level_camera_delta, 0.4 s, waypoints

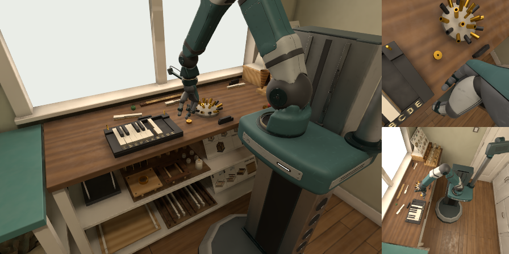R -31 473 845, -40 80 -45, 62 60 50, 17, tips 15 24 124, 15 70 126, 7 43 74. Base. Camera 574, 0 54 84, 100 0 0

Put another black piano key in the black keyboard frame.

R558504530489557482501t500500500i500500500 B500500500
